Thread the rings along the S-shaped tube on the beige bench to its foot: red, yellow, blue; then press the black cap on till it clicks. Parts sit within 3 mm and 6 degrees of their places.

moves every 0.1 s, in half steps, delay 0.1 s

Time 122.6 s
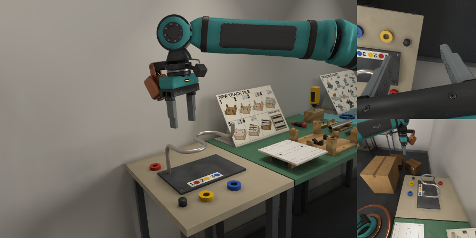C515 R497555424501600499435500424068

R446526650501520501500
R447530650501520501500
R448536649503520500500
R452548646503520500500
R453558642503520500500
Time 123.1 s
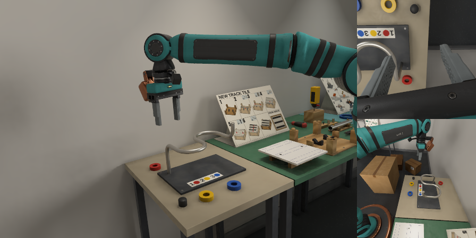C515 R484564460500600499423500436068

R454570635502520501500
R454578631502520501500
R455588623502520501500
R457598618502520501500
R458606611502518501500
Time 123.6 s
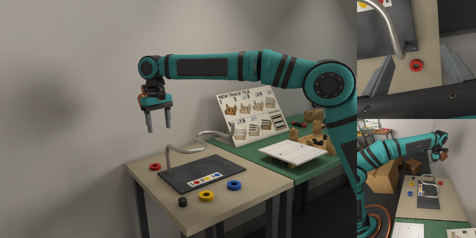C515 R474580487500600499415500448068

R460610607502516501500
R461612604502514501500
R464610601502510501500
R468602587
R476588568500504500500
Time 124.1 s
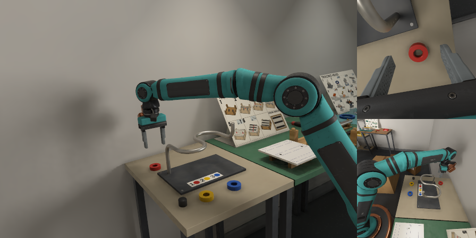C515 R464607513500600499409500458068

R484568543
R492554527
R499538513502500501500
R500528504
R502518501
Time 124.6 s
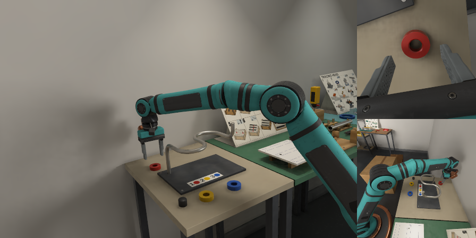C515 R462619519500600499409500459068

R503512499
R503506499
hold
hold
hold
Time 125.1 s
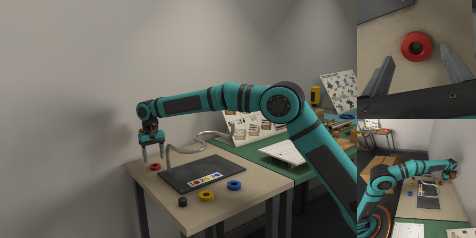C515 R462622519500600499409500458068

hold
hold
R501494498
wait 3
R503508497
R505520498
R506532496
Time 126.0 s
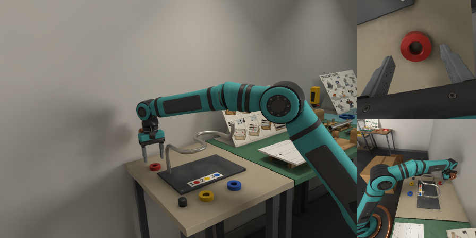C515 R462623519500600499409500458068

R503538497
R503536497
R501528498
R503518499
R501512498
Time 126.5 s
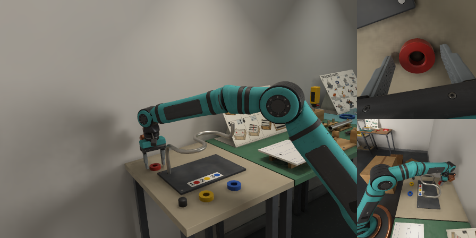C515 R463631519500600499409500458068

hold
R501500498502500501479
hold
hold
hold
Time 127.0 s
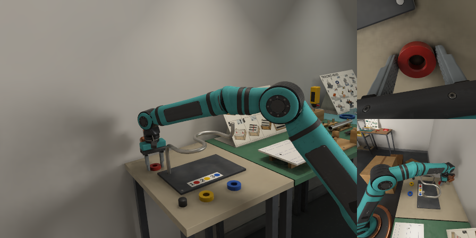C515 R463632518500600500409500458051

hold
R503486499
R504472500
R510448498
R517426497
R535396492500498500500
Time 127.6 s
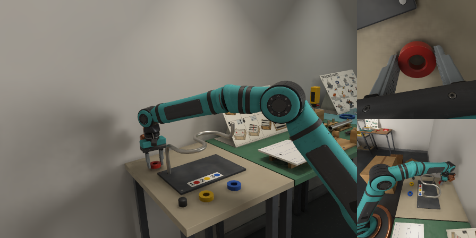C515 R463626518500600500409500458051

R551374488
R567358484500496500500
R574354483
R582358481499496497500
R590364479499496497500
